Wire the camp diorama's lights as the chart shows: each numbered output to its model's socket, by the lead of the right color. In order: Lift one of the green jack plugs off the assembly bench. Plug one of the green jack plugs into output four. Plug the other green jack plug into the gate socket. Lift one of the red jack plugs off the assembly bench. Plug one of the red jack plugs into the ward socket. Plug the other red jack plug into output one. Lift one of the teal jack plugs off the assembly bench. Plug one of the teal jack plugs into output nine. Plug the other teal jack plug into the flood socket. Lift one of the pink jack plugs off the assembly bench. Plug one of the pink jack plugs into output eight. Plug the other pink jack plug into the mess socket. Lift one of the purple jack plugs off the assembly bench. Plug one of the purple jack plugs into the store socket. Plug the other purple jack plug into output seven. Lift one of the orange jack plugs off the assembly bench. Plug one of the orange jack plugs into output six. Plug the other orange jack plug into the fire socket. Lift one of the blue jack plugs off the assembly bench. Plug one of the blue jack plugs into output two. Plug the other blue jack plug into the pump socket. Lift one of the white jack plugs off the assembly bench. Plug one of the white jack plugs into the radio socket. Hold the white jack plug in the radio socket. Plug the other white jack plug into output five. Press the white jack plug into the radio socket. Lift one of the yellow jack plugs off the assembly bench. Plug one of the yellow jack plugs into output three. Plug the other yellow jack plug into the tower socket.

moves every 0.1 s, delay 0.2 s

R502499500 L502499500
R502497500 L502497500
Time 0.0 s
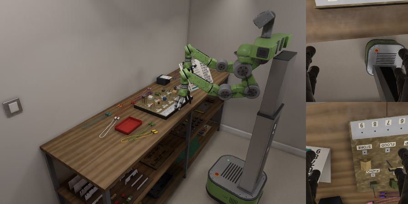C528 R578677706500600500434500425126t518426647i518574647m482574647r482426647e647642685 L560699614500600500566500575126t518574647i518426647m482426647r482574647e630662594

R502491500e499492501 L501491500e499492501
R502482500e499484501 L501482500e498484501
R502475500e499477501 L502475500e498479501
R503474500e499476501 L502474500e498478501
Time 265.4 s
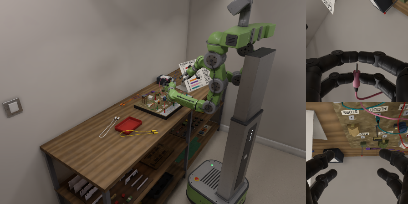C528 R571673690457575550431508429070t518457646i518543646m482543647r482457647e668655644 L535676680493492599423564500000t519507630i518496630m482488629r482511629e602678573

R462465505504494493500
R459468497503494492500
R457471489503493490500
R457475481502491488500
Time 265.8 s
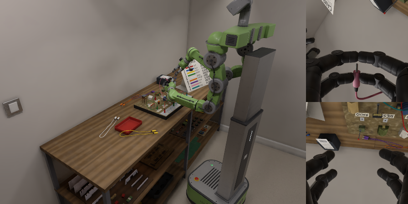C528 R553656696461576552438521424070t518457646i518543646m482543647r482457647e646648649 L535676680492492599423564500000t519507630i518496630m482488629r482511629e602678573

R460481473501490486500
R466488468500490484500
R474496467499489482500
R484504471497489480500
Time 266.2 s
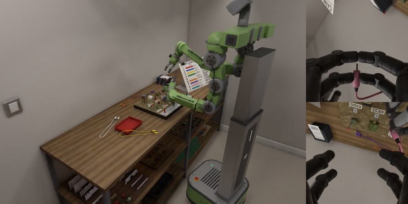C528 R536648687471582550454534418070t518457646i518543646m482543647r482457647e625634649 L535676680492492599423564500000t519507630i518496630m482488629r482511629e602678572

R493513476496490479500
R501519481495491478500
R510525489494491478500
R515527496493492480500e488494505
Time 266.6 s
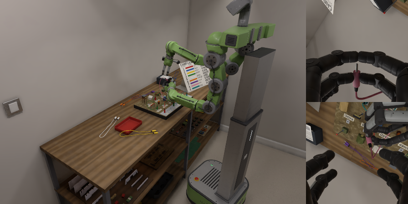C528 R530651675491590544479541411070t518457646i518543646m482543647r482457647e610620646 L535676680492491599423564500000t519507630i518496630m482488629r482511629e602678572

R512518499495496488500e493500504
Re497500502
R503500500499500500500
hold
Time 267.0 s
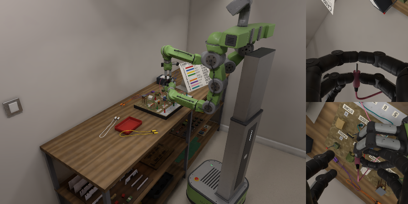C528 R534660673509593537496537407069t518457646i518543646m482543647r482457647e605616647 L535676680493492599423564500000t519507630i518496630m482488629r482511629e602678572

hold
R501499500
R501500500t500503500i500497500m500497500r500503500
R498503501501498501500t500509500i500491500m500492500r500508500
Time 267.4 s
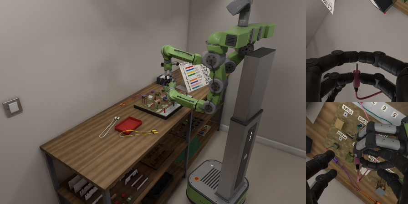C528 R534660673509593536496537407069t518457646i518543646m482543647r482457647e605616647 L535676680492491599423564500000t519507630i518496630m482488629r482511629e603678572

R495506501502496502500t500512500i500488500m500488500r500512500
R492507502502497502500t500512500i500488500m500488500r500512500
R490508503t500511500i500488500m500488500r500512500
R489507503501499501500t500510500i500489500m500488500r500512500
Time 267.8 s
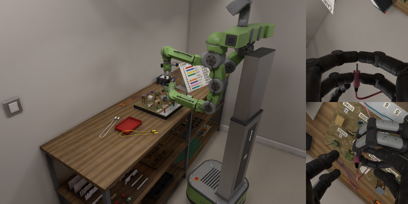C528 R532662673506592538499538408051t518467646i518534646m482535647r482465647e604618647 L535676680492491599423564500000t519507630i518496630m482488629r482511629e602678572

R489508503t500503500i500495499m500495499r500505499
R490507503t500501500i500499500m500499500r500502500
R493505503500500501500t501500500i500499500m500499500r500502500
R497502502t500505499i500494499m500493499r500507499
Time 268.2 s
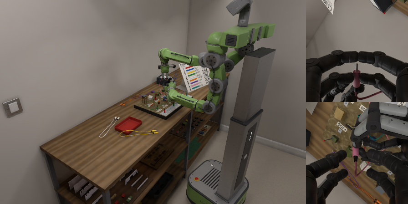C528 R526666675506592539499539408031t518476646i518524646m482524646r482476647e600618647 L535676680493491599423564500000t519507630i518496630m482488629r482511629e602678572

Rt500502500i500499500m500498500r500502500
Ri500499500m500498500r500502500
Rt500504499i500494499m500494498r500507498
Rt500501500i500499500m500499500r500502500
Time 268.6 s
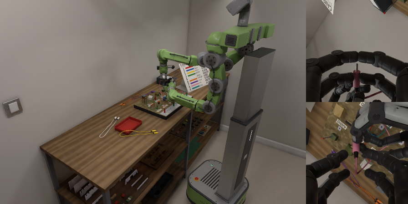C528 R525667675505592539499539408026t518479646i518521646m482520646r482479646e598618647 L535676680493491599423564500000t519507630i518496630m482488629r482511629e602678572

R501500500t500504499i500495499m500494499r500506498
R500500500t500498501i500503501m500503501r500496501
R500499500m500503501
Ri500503501
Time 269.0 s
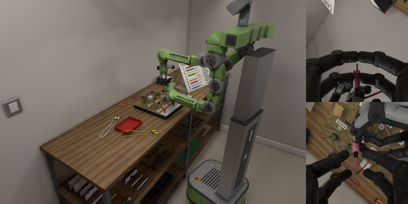C528 R524667675505592539499539408021t518481646i518518645m482517645r482484645e598618647 L535676680493491599423564500000t519507630i518496630m482488629r482511629e602678572

R502499499
hold
hold
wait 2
Rt500505500i500496500m500495500r500504500
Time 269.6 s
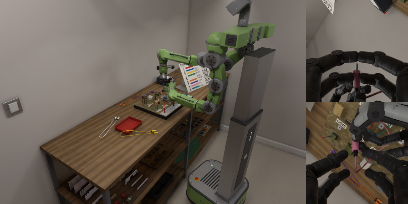C528 R524667675505592539499539408025t518479646i518521646m482520646r482479646e598618647 L535676680493491599423564500000t519507630i518496630m482488629r482511629e602678572

hold
Rt500505500i500496500r500504500
Rt500505500i500496500m500495500r500504500
Rt500505500i500496500m500495500r500504500
Rt500505500i500496500m500495500r500504500
Rt500505500i500495500m500495500r500505500
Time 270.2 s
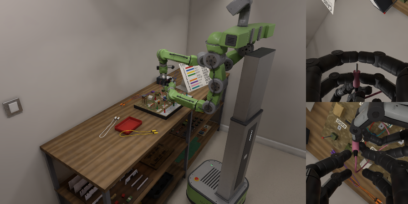C528 R524667675505592539499539408015t518485647i518517646m482515646r482484646e598618647 L535676680493491599423564500000t519507630i518496630m482488629r482511629e602678572

Rt501500500i500495500m500495500r500505500
Rt500499500i500495500m500495500r500505500
Ri500495500m500495500r500505500
Ri500495500m500495500r500505500
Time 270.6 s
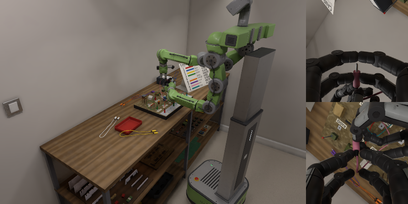C528 R524667675505592539499539408006t518490647i518511646m482510647r482489646e598618647 L535676680493491599423564500000t519507630i518496630m482488629r482512629e602678572

Ri500499500m500494500r500505500
Ri500501499m500493499r500507499
Rr500508499
Rt500501499i500499499m500495498r500507498
